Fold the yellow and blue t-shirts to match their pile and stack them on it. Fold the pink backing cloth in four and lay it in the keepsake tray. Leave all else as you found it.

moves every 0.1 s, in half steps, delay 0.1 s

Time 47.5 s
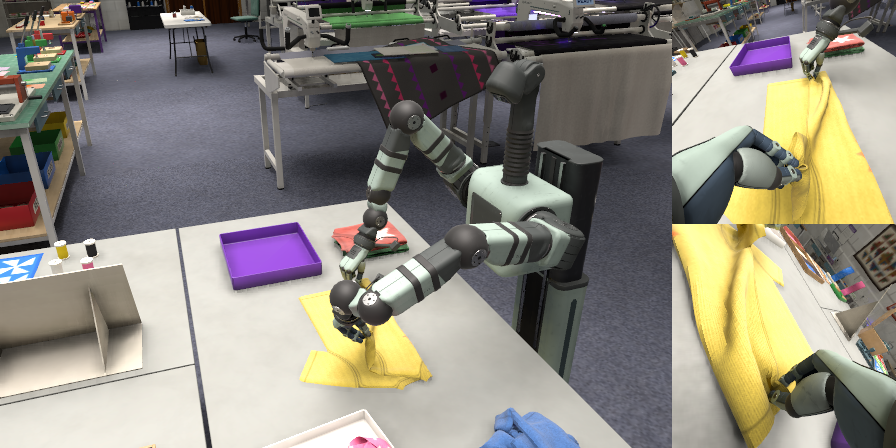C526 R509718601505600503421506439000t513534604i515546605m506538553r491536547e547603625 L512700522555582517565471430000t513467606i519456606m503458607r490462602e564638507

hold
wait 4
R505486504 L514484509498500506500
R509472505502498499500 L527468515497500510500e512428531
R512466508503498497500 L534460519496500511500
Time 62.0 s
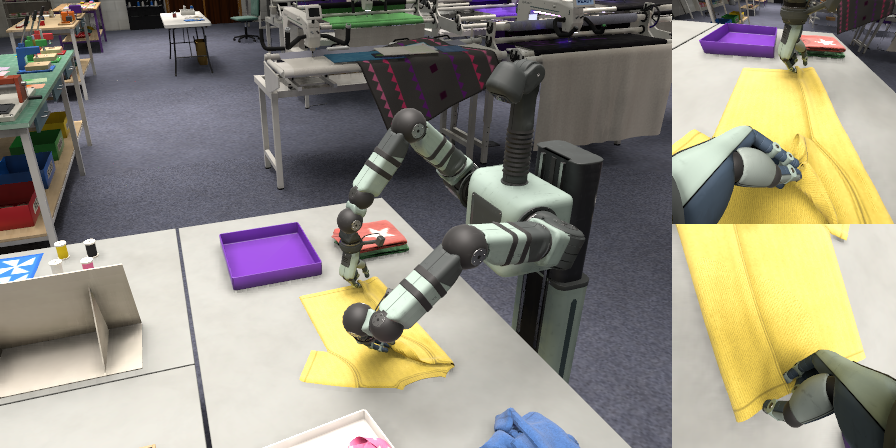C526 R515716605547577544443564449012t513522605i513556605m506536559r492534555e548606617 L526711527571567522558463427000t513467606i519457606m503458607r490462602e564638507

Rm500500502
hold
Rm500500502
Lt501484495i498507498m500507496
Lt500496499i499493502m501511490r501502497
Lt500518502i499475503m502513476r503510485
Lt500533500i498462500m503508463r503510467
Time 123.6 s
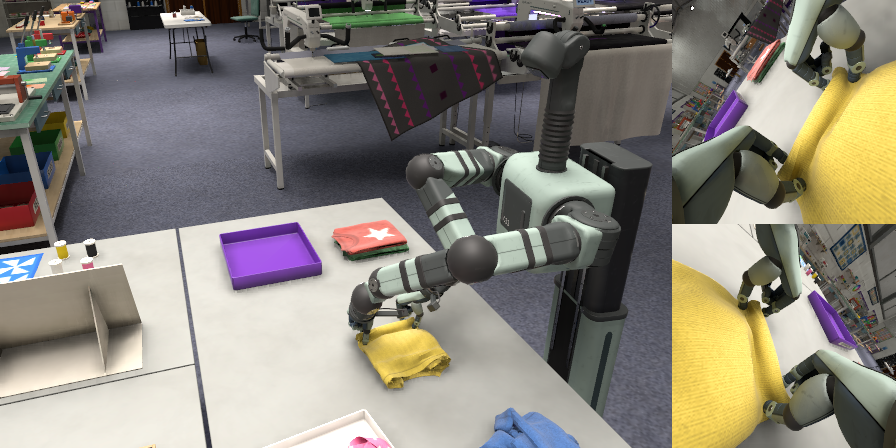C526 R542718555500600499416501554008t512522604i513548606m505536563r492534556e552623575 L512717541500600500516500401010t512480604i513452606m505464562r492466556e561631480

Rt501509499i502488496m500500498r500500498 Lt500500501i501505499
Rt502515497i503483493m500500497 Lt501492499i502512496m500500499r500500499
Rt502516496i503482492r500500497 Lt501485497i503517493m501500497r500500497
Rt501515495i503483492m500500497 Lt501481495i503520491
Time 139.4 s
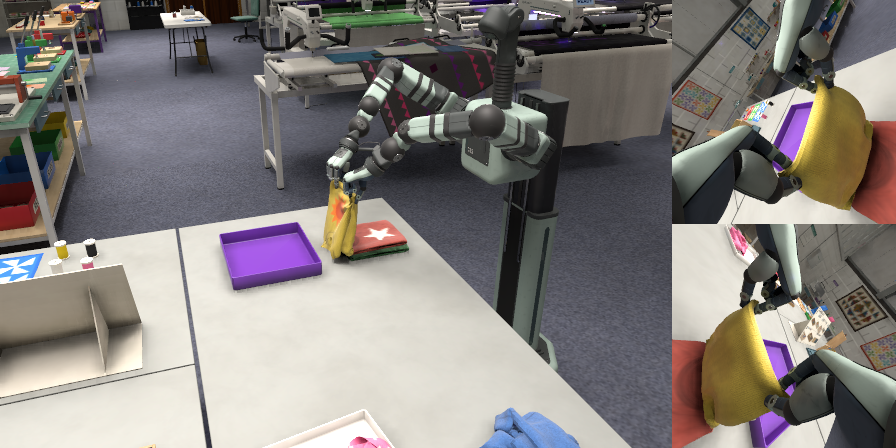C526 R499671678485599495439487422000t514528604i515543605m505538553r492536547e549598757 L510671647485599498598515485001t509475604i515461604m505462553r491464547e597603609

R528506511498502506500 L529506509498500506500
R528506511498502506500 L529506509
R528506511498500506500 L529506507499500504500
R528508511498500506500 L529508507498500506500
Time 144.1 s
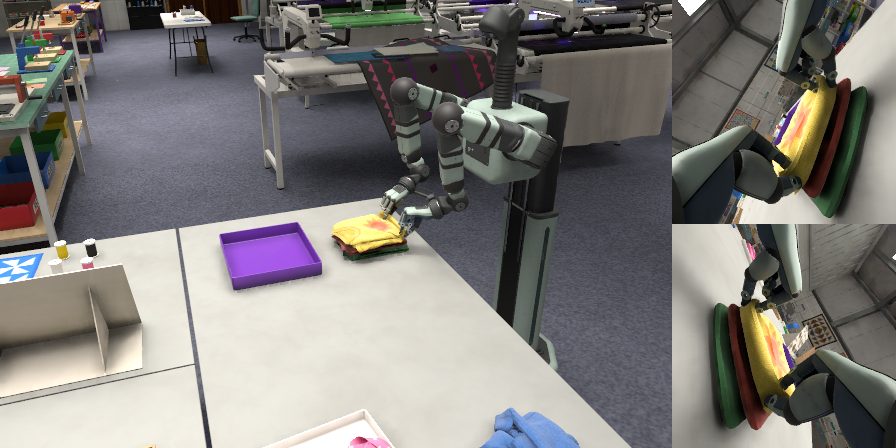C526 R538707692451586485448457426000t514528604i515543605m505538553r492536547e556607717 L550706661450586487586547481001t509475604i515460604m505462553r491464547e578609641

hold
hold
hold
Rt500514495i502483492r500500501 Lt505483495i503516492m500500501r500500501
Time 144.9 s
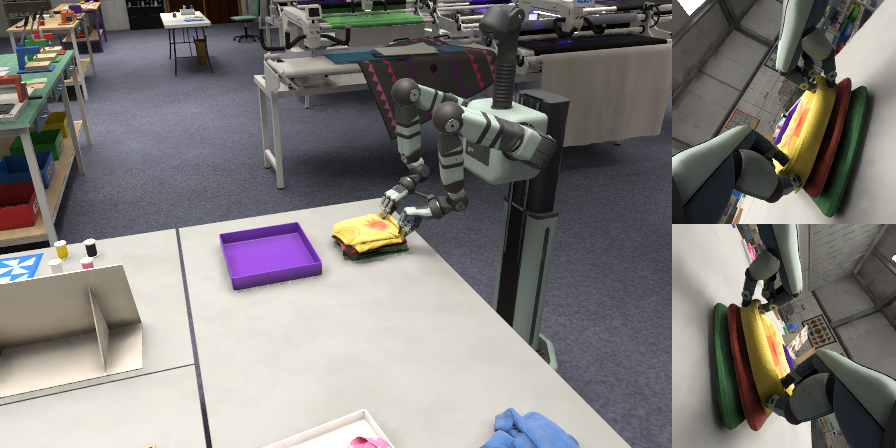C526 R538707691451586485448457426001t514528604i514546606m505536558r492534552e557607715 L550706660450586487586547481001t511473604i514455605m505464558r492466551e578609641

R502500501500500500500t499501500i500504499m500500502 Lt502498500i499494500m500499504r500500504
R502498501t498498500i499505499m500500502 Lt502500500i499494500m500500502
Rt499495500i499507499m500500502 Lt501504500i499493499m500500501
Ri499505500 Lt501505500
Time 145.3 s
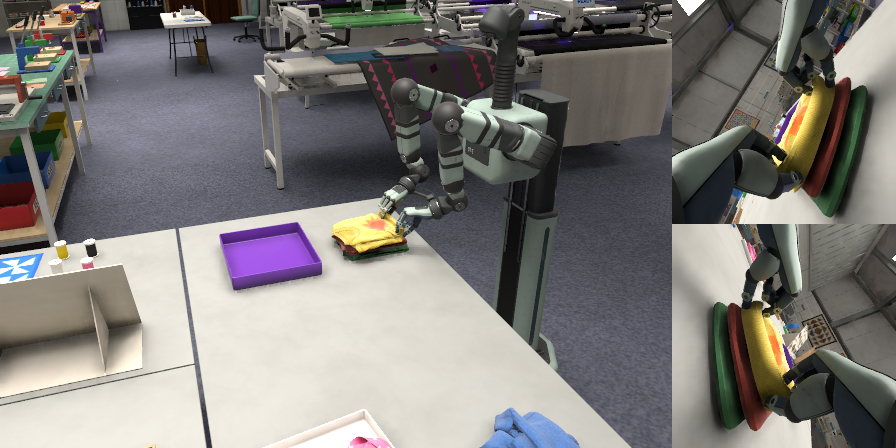C526 R538707692451586485448457426005t513528605i513553605m505537561r492534555e556607716 L550706660450586487586547481004t513472605i513446605m505463562r492466556e578609641

R502498501i500501501 Lt500503500i500499500
Rt500499500 Lt499501500i500502501e501504484
Rt501506499 Lt500494499i501502500r500500499
Rt501512497i501494498m500500498r500500498 Lt500486497i501509498m500500498r500500497e503514463
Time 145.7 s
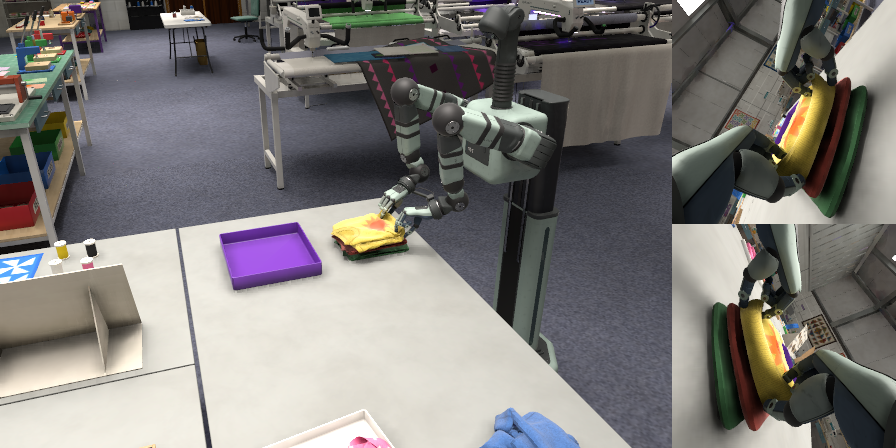C526 R538706692451586485448457426010t512524605i513556605m506536563r492534555e556607716 L550706660450586487586547481009t513476605i513444605m505463562r492466556e578609640

Rt501510498m500500497 Lt501484495i502511496m500500497e504520453
Rt500505499i500498499r500500497 L502498501t500490497i501507498e504522459
Rt500500501i500501500m500500497 Lt500496499i500503499m500500497r500500498e502522465
Rt500499501i500502501r500501498 Lt500499500i500501500r500500498e501524469
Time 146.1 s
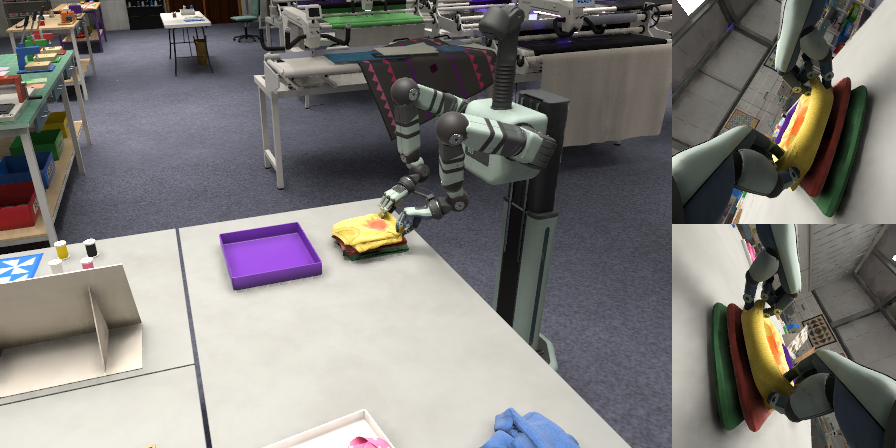C526 R538706691451586485448457426000t513532603i513552604m506537560r492534553e556607716 L550706660450586487586547481000t513467603i514448604m505463559r492466553e579613631

Lt499500500i500499500m500500497r500500498
Rr500500501e491498514 Lr500499498
Ri499500500m500500501e487498523 Lt500501500i500499500m499500500r500500499
Rm500500502e487498523 Lt500501501i500499501m500500502r500500501
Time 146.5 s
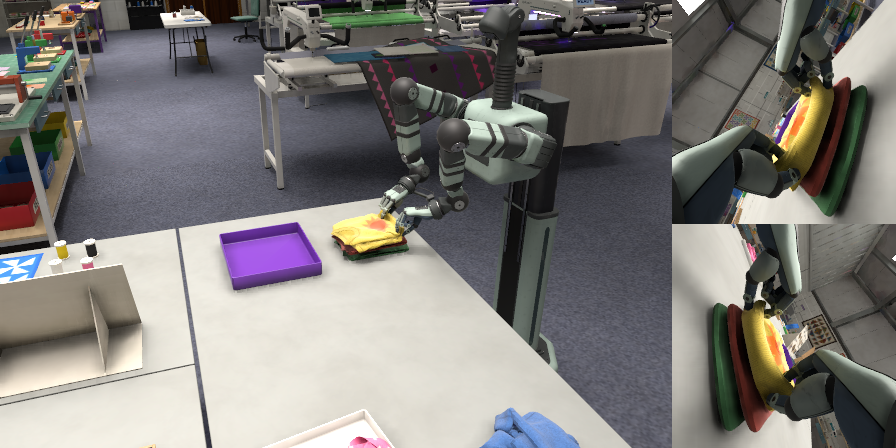C526 R538706691451586485448457426002t513531604i513554605m506537558r492534552e556607717 L550706660450586487586547481000t513468603i513446604m506463556r492465550e579617627

Rr500500501 Lt500502501
R502498501t500497500i500501500m500500502r500500501e491500514 Lt500504501i500499501m500500502r500500502
Rt500492500i500503500r500500502e492500512 L502496501t500508500i500498500m500501503r500501503
Rt500490500i500504500m500500502r500500502 Lt500510500i499497500m500501503r500501504
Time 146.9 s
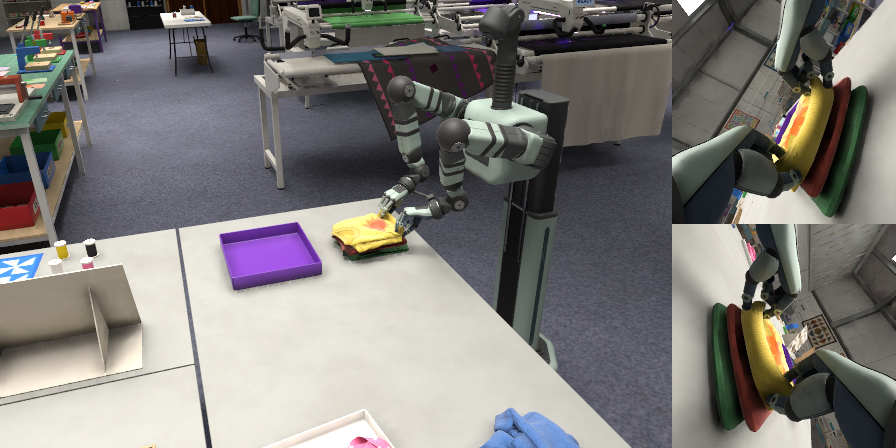C526 R538706691451586485448457426004t513530604i513555605m506536560r492534553e554607720 L550706660450586487586547481004t513471604i513444605m505464559r492466552e579617627

Rt500492500 Li499497500m500500502
R502498501t500495500 Lm500500502
Lm500499501
Lm500499501
hold
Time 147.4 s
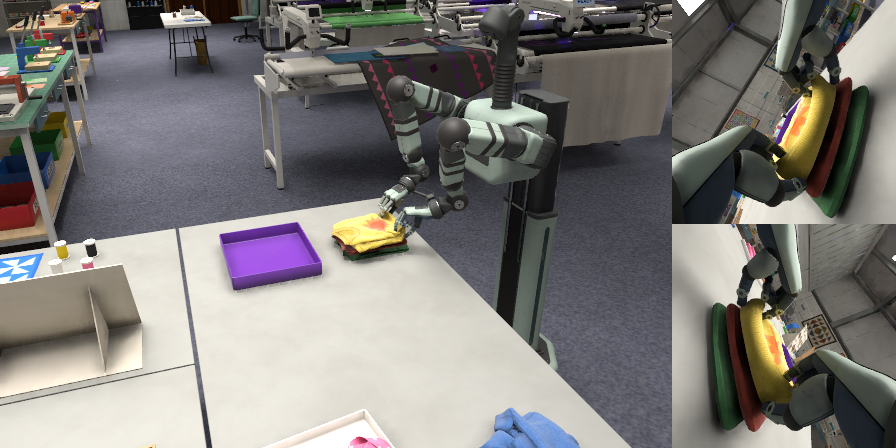C526 R538706691451586485448457426015t513520604i513558605m506536562r492534555e553606721 L550706660450586487586547481014t513480604i513441605m505464562r492467556e579616627

R505498504502500494500 L505498504502500494500
R511498504504500489500 L511496505504500489500
R518498503505500485500e456508595 L517496507504498487500e520498462
R521498506505500485500e449524620 L521496513505500485500e527522433
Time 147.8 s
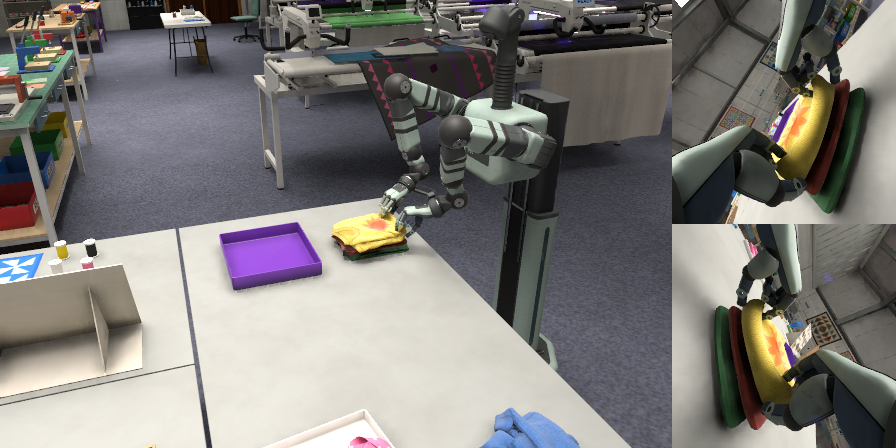C526 R540706692456589486446462425015t513520604i513559605m506536562r492534555e551605726 L551705661455589489589542481015t513480604i512441605m505463562r492466556e580614627

R524498505505498485500e460538609 L525498522507502483500e533570412
R519494506504500487500 L522494509505502485500
R513492504504500487500 L516492495502500488500
R511490504507502485500e494518532 L513490500504500489500e521570458
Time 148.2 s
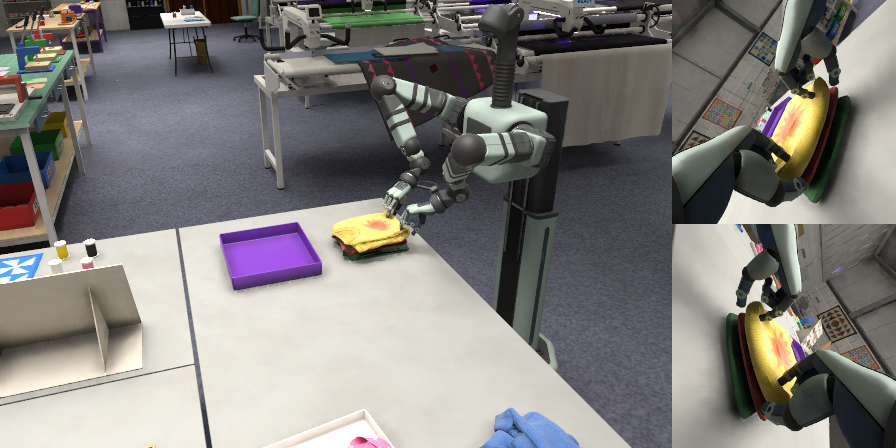C526 R544706693466593489443470424015t513520604i513559605m506536562r492534555e542611748 L555705662466594492593532482015t513480604i512441605m505463562r492467556e587623611

R508486502507502483500e497510539 L510486503505498483500e527568452
R501478504508502480500e508478534 L504478495505498478500e526504470
R503468503508500480500 L503466503505500478500
R505460504506500479500 L505462506506500479500
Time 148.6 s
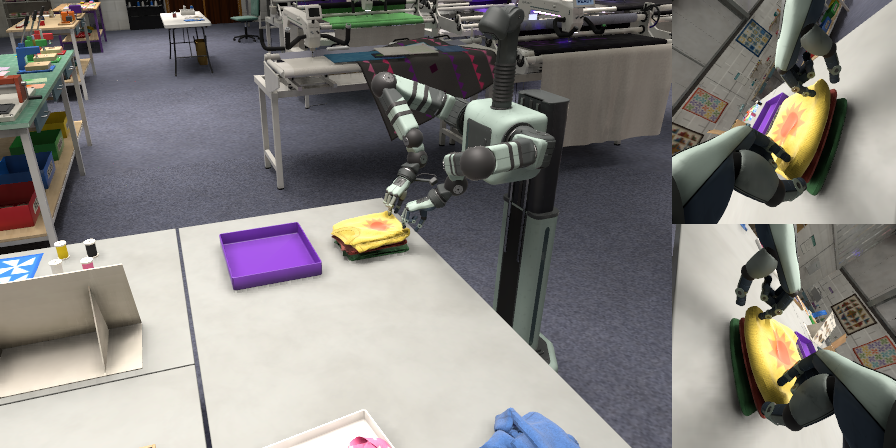C526 R545703694480598494439483423015t513520604i513559605m506536562r492534555e543610754 L557702662479598496597520484015t513480604i512441605m505463562r492467556e591629604

R504452501506500479500 L503456503506500479500
R501454498506500479500 L502458501506500481500
R501472498 L500474500504500489500
R500490500501500496500 L500490500
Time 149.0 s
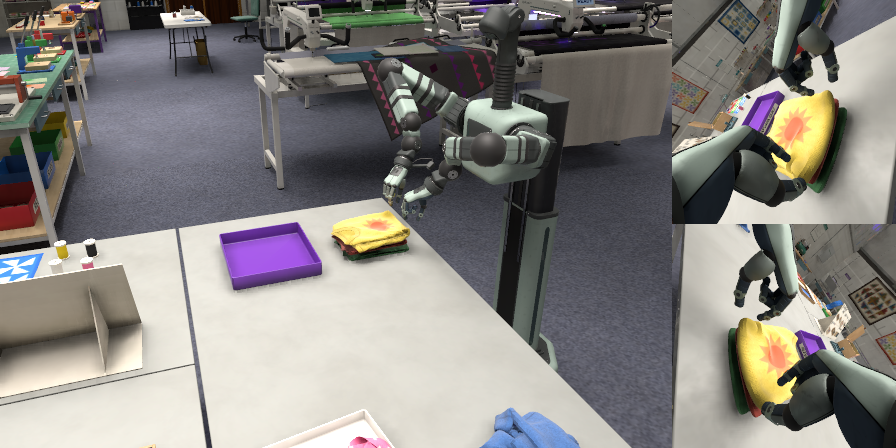C526 R546693694495600498437495422015t513520604i513559605m506536562r492534555e548599761 L558693663493600500599507485015t513480604i512441605m505463562r492467556e596619601

hold
hold
hold
hold
R504498501 L506500502
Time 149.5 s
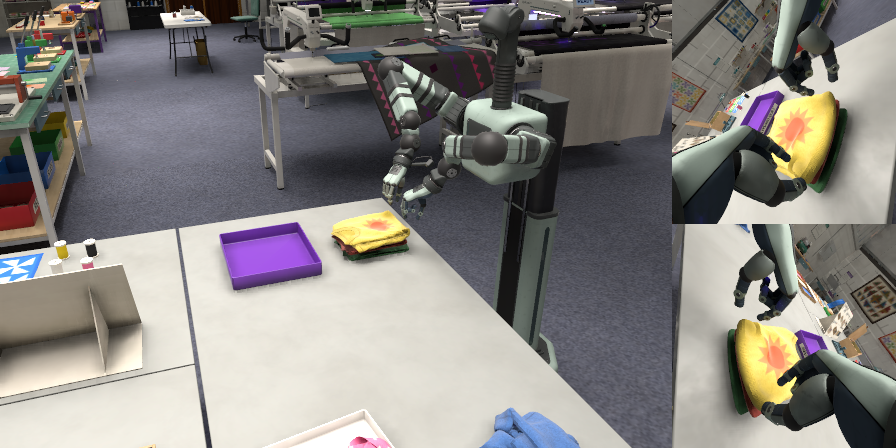C526 R546693694495600499437496422015t513520604i513559605m506536562r492534555e549598762 L557693663494600501599506485015t513480604i512441605m505463562r492467556e597618601

R504500499
R504500499 L504498501
hold
hold
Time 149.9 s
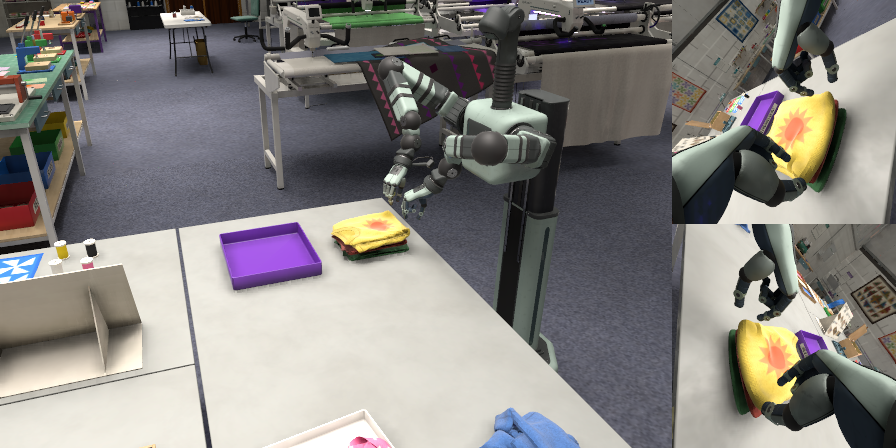C526 R546693694495600499437496422015t513520604i513559605m506536562r492534555e549598761 L558693663494600501599506485015t513480604i512441605m505463562r492467556e597618601

hold
R501494502 L502494501
R502482501e497486503 L502482501e501490496
R502466501e496470501 L501466502e499474496
R502452501e499458502 L501454502e501458498
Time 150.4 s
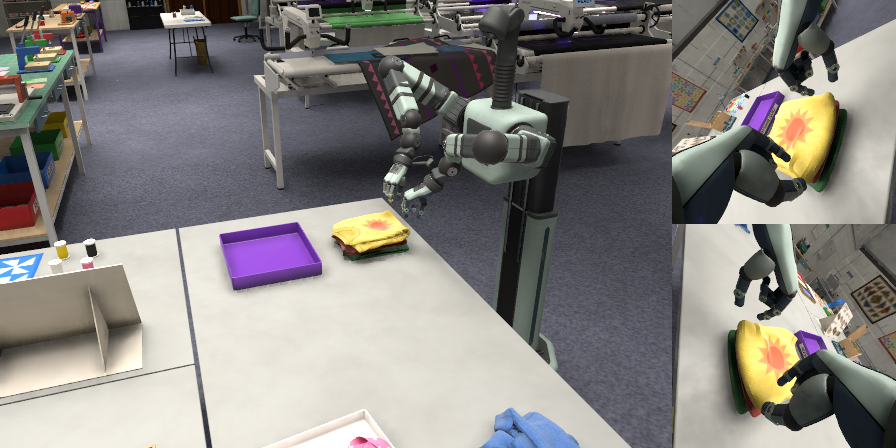C526 R546692694495600499437496422015t513520604i513559605m506536562r492534555e549597762 L558691663494600501599506485015t513480604i512441605m505463562r492467556e598616601

R502448501e503454503 L504448501e504452499
R502450501e503456503 L504450501e502456499
R504456501e500460500 L502456501e501460498
R504458501e498462499 L501460502e501462498
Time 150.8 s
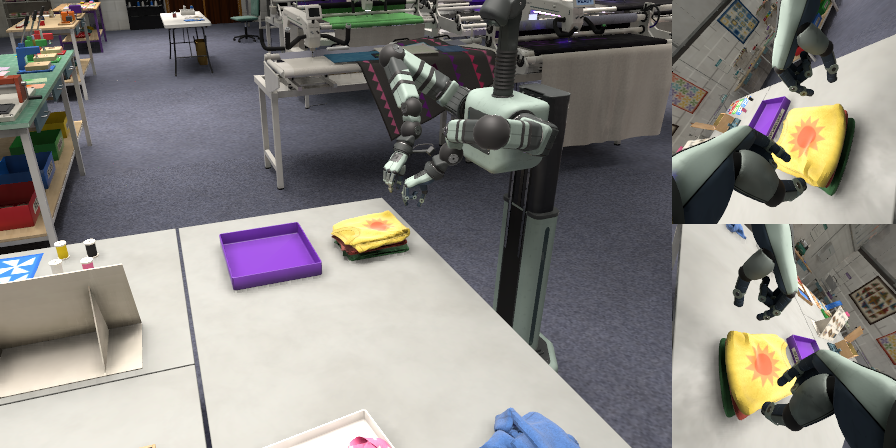C526 R546681694495600499437496422015t513520604i513559605m506536562r492534555e550586762 L558680663494600501599506484015t513480604i512441605m505463562r492467556e598606601

R502460501e498462499 L501460502e501462498
R502464501e496466499 L502462501e501466498
R502472501e491474495 L502472501e499474498
Re493488496
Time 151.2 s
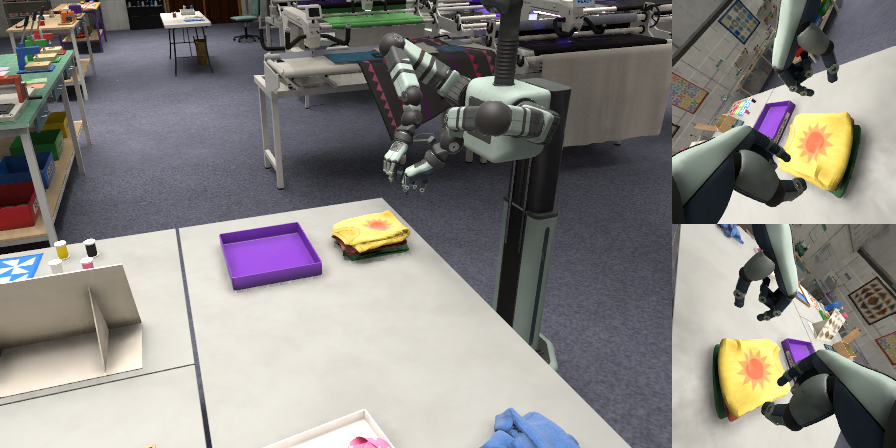C526 R546672694495600499437496422015t513520604i513559605m506536562r492534555e550578762 L558672663494600501599506484015t513480604i512441605m505463562r492467556e598598601

hold
hold
hold
L504496501
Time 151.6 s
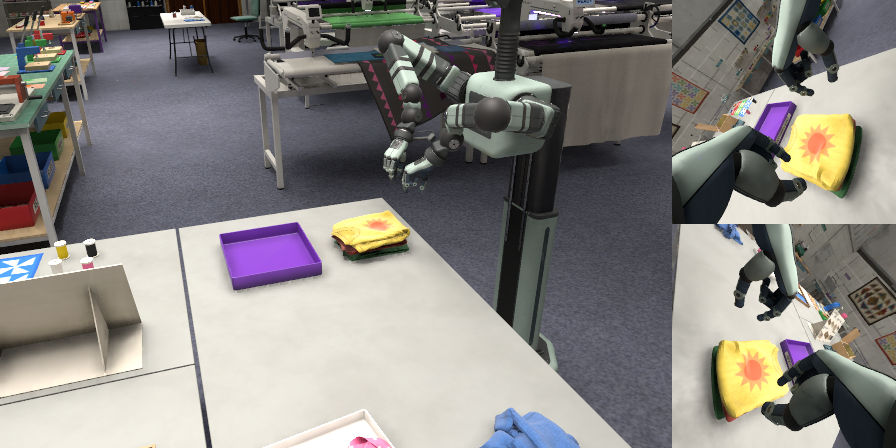C526 R546671694495600499437496422015t513520604i513559605m506536562r492534555e549576762 L558671663494600501599506485015t513480604i512441605m505463562r492467556e597596601

hold
B500503500
B501508500
B502514500
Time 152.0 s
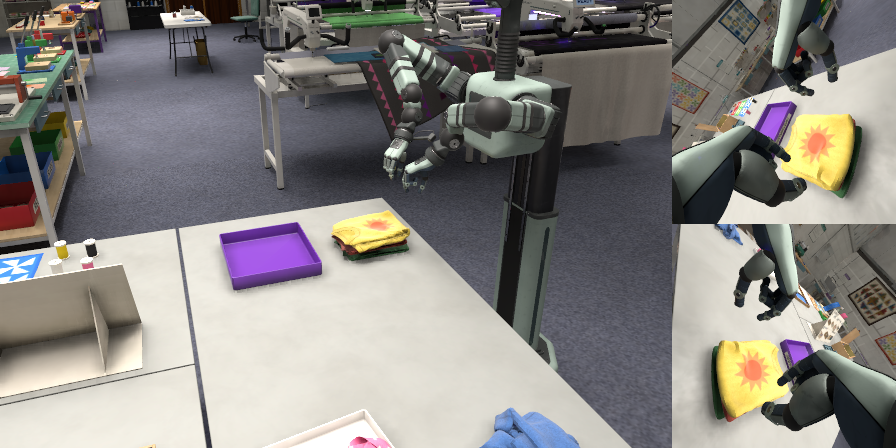C526 R546671694495600498437496422015t513520604i513559605m506536562r492534555e549576761 L558670662494600501599506485015t513480604i512441605m505463562r492467556e597596600

B502520500
B502525499
B503530499
B503536500
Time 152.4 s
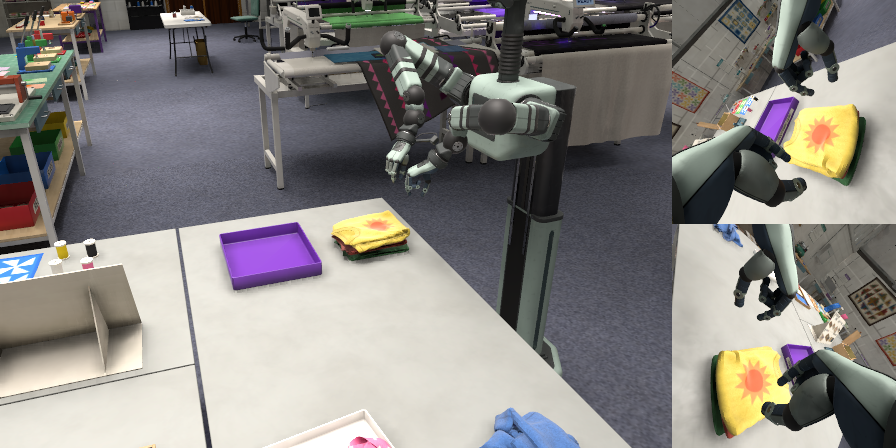C526 R548671686495600498437496422015t513520604i513559605m506536562r492534555e551576753 L559670655494600501599506484015t513480604i512441605m505463562r492467556e599596592

B504541500
B504545499
B505549499
B505553499
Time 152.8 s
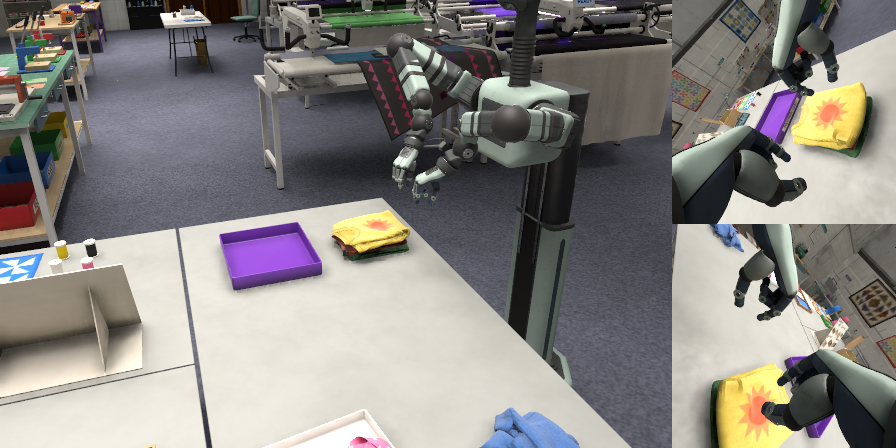C526 R552671669495600498437496422015t513520604i513559605m506536562r492534555e555576736 L563670638494600500599506484015t513480604i512441605m505463562r492467556e603596575

B506556499
B506560499
B506562499
B506564499
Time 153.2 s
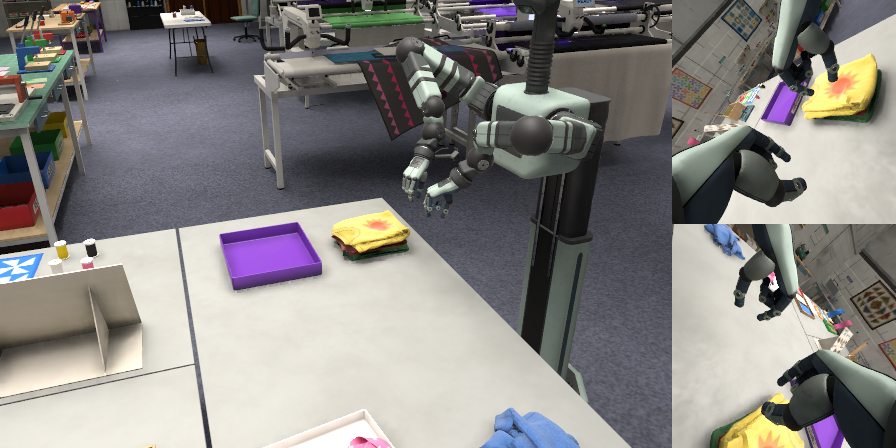C526 R557671645495600498437496423015t513520604i513559605m506536562r492534555e561576713 L569670614494600501599506484015t513480604i512441605m505463562r492467556e608596551

B506566499
B506568499
B507568499
B507569499
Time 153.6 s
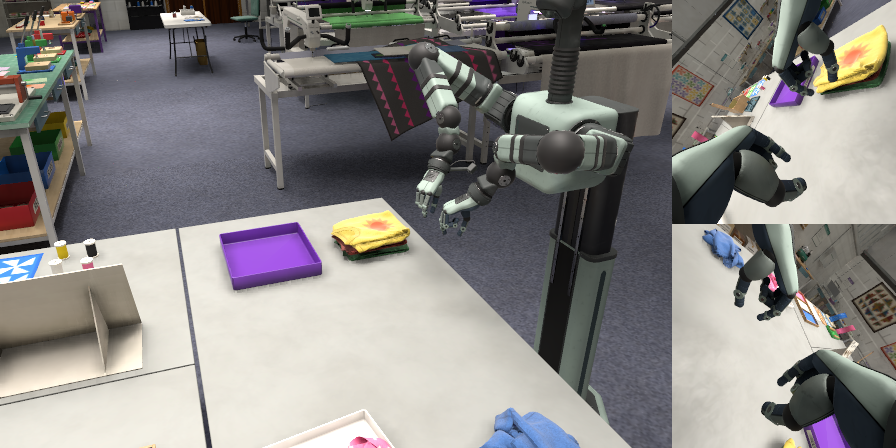C526 R564671617495600499437496423015t513520604i513559605m506536562r492534555e567576685 L575670586494600501598506484015t513480604i512441605m505463562r492467556e614596523

B507568499
B506568499
B506566499
B506565499
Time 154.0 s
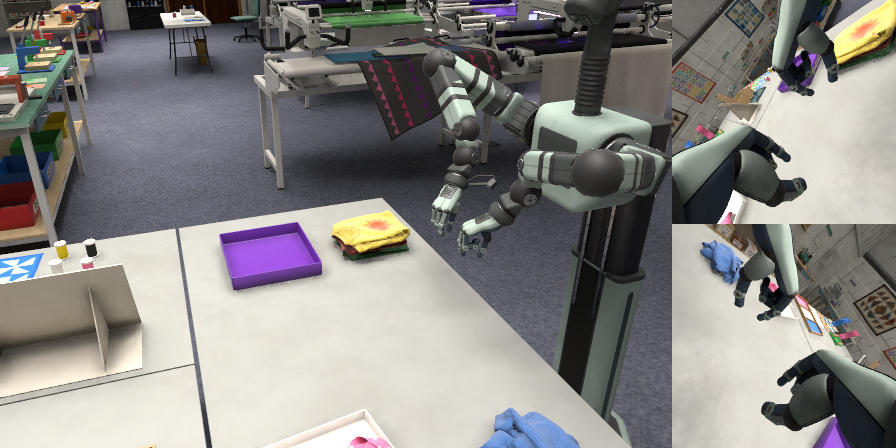C526 R570671587495600499436496423015t513520604i513559605m506536562r492534555e574576655 L581670556494600501598506483015t513480604i512441605m505463562r492467556e620596494

B506562499
B506560499
B506557499
B505553499
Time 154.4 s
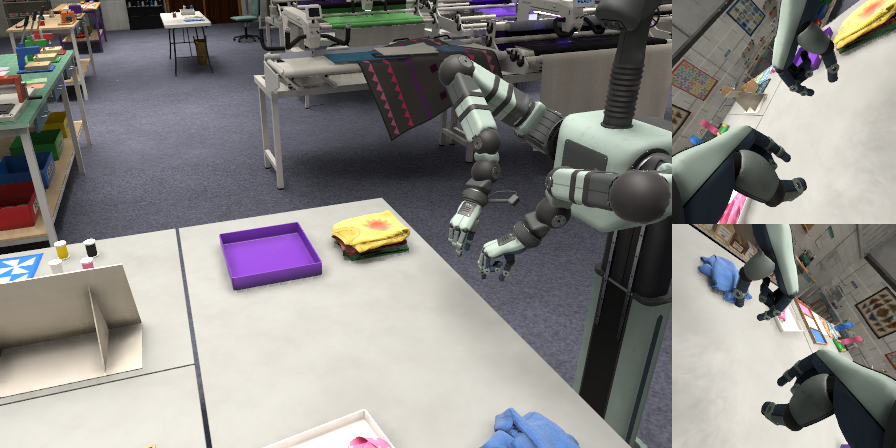C526 R576671561495600499436496423015t513520604i513559605m506536562r492534555e580576628 L587670529494600501598506483015t513480604i512441605m505463562r492467556e626596467

B505549500
B504545500
B504541499
B503536499
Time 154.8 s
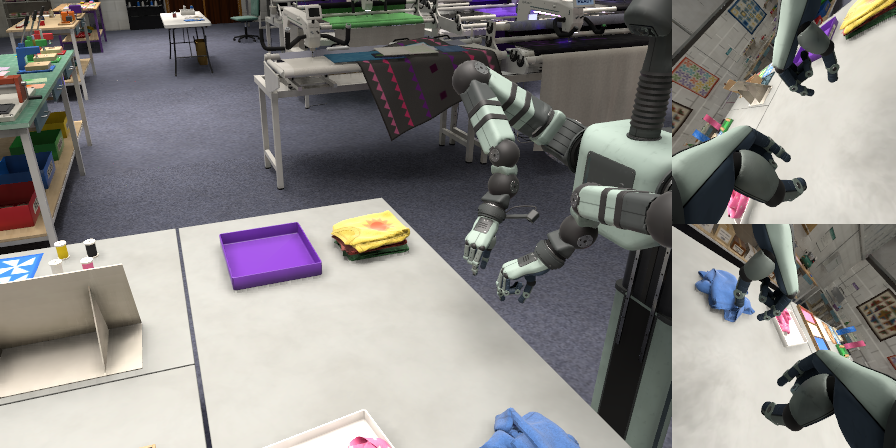C526 R581671539495600499436496423015t513520604i513559605m506536562r492534555e585576607 L592670507494600501598506483015t513480604i512441605m505463562r492466556e630596445

B503531500
B502526500
B502520499
B502514499
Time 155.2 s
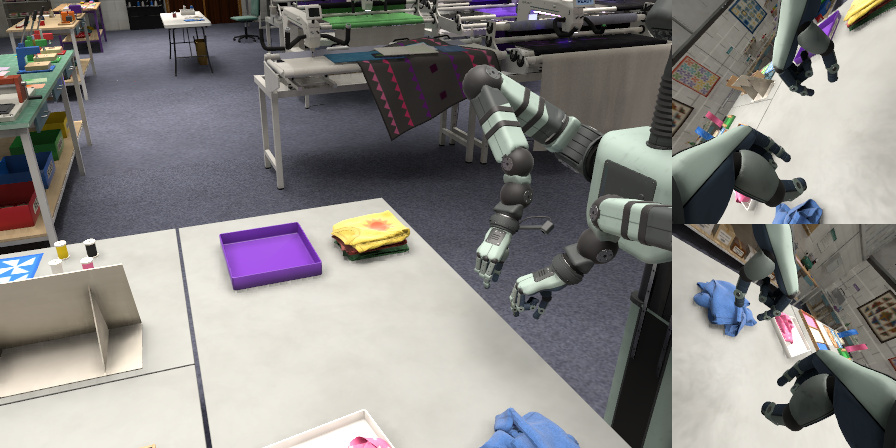C526 R584671525495600499436496423015t513520604i513559605m506536562r492534555e588576593 L595670493494600501598506483015t513480604i512441605m505463562r492467556e633596431

B501508500
hold
hold
hold
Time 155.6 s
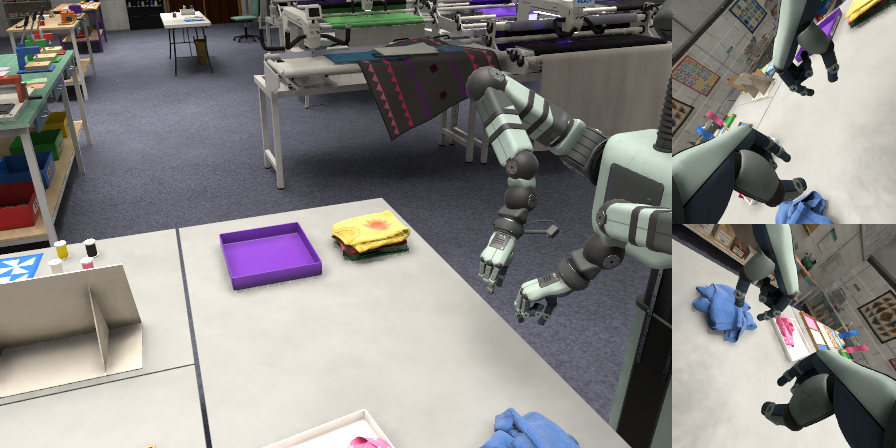C526 R584671521495600499436496423015t513520604i513559605m506536562r492534555e589576589 L595670490494600501598506483015t513480604i512441605m505463562r492467556e633596428

hold
hold
L500502494i500501500
L487514473499496496500t500499500
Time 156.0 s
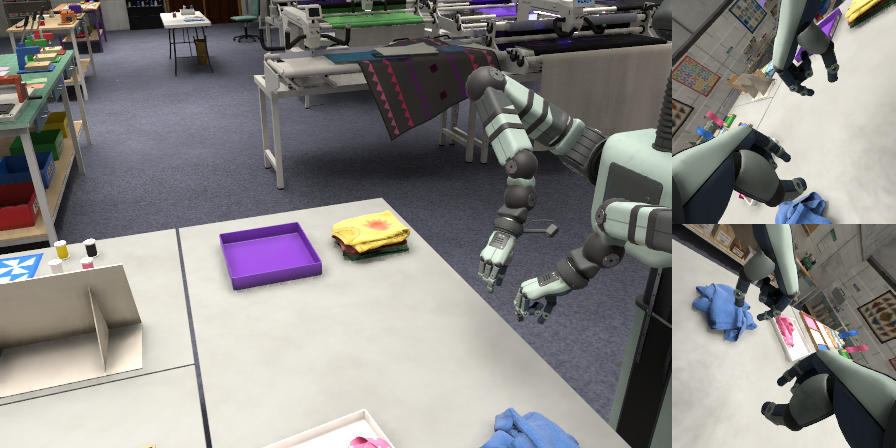C526 R584671522495600499436496423015t513520604i513559605m506536562r492534555e588576589 L595670490494600501598506483015t513480604i512441605m505463562r492467556e634596428

L474528448499494491500i500502500
L469534438499494489500t500497500i500504499
L470536441501492490500t500493499i501508498m500500498r500500498
L472534448499492491500t500498500i500501500m500500501r500499500
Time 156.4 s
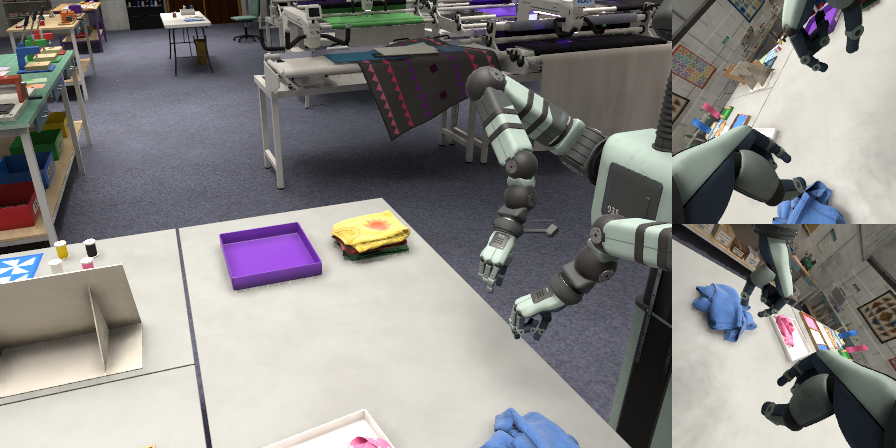C526 R584671522495600499436496423015t513520604i513559605m506536562r492534555e588576589 L591676481500600500599500486013t513479604i513443605m505463562r492467556e640602421

L474534454499492491500t500498500i500502500m499500500
L478532462499492491500t500502501i500498501m500500501r500500501
L481530467499492489500t500499500i500501500
L483530474499492489500t501493498i501507498m500500499r500500499
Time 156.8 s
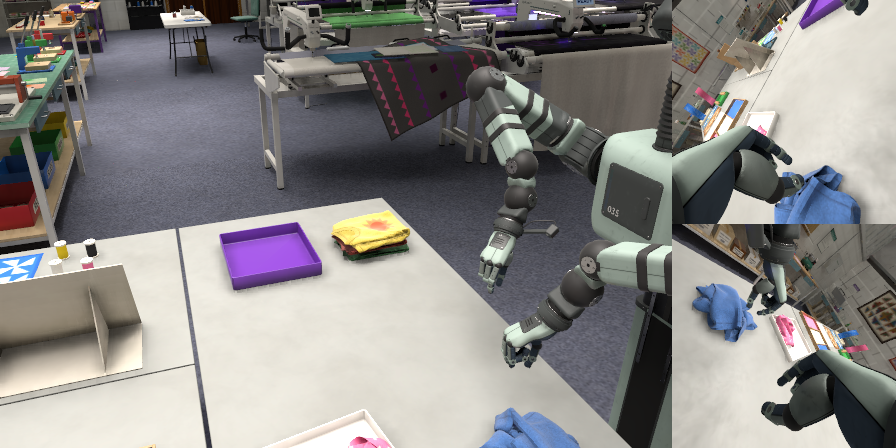C526 R584671522495600499436496423015t513520604i513559605m506536562r492534555e589576589 L585683470507600500599493492008t513476604i513446605m505463562r492466555e642606418

L485530481499494491500t500499500i499500500m500500501r500501500e485518508
L485530487500496494500t500495499i500504499m500500499r500500499e485520508
L488530492500496494500t500491498i501507498m500500497r500500497e487520509
L492530493500496494500t500502501i500498501m500500501r500500501
